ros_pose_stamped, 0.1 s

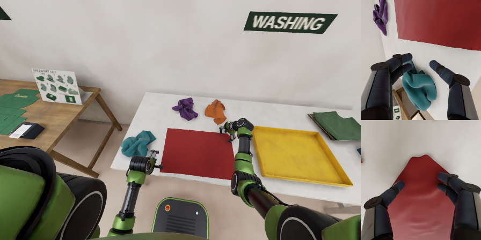R 640 -266 29, 1 -2 -100, -70 -71 0, 67, tips 0 -43 146, 12 42 147, -12 42 147. L 388 213 81, 74 -4 -67, -67 3 -74, 35, tips 0 26 145, 12 -25 146, -12 -25 146. Base. Head 8 52. Camera 107 10 862, 61 9 -79, 14 -99 0
right_pose: {position: {x: 0.6400, y: -0.2663, z: 0.0290}, orientation: {x: 0.925, y: -0.381, z: 0.008, w: 0.006}}
right_gripper: {position: 0.0671}
right_thumb: {thumb_x: 0.0000, thumb_y: -0.0426, thumb_z: 0.1457}
right_index: {index_x: 0.0115, index_y: 0.0416, index_z: 0.1465}
right_middle: {middle_x: -0.0115, middle_y: 0.0417, middle_z: 0.1467}
left_pose: {position: {x: 0.3883, y: 0.2135, z: 0.0810}, orientation: {x: -0.631, y: 0.661, z: -0.295, w: 0.278}}
left_gripper: {position: 0.0345}
left_thumb: {thumb_x: 0.0000, thumb_y: 0.0264, thumb_z: 0.1454}
left_index: {index_x: 0.0115, index_y: -0.0253, index_z: 0.1465}
left_middle: {middle_x: -0.0115, middle_y: -0.0252, middle_z: 0.1463}
base: {forward: 0.0000, left: 0.0000, turn_left: 0.000}
head: {pan: 0.140, tilt: 0.907}

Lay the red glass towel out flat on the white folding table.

right_pose: {position: {x: 0.6397, y: -0.2656, z: 0.0262}, orientation: {x: 0.925, y: -0.381, z: 0.008, w: 0.006}}
right_gripper: {position: 0.0672}
right_thumb: {thumb_x: 0.0000, thumb_y: -0.0429, thumb_z: 0.1457}
right_index: {index_x: 0.0115, index_y: 0.0422, index_z: 0.1465}
right_middle: {middle_x: -0.0115, middle_y: 0.0422, middle_z: 0.1467}
left_pose: {position: {x: 0.3882, y: 0.2134, z: 0.0811}, orientation: {x: -0.631, y: 0.661, z: -0.295, w: 0.278}}
left_thumb: {thumb_x: 0.0000, thumb_y: 0.0269, thumb_z: 0.1453}
left_index: {index_x: 0.0115, index_y: -0.0256, index_z: 0.1464}
left_middle: {middle_x: -0.0115, middle_y: -0.0258, middle_z: 0.1462}
base: {forward: 0.0002, left: 0.0001, turn_left: 0.000}
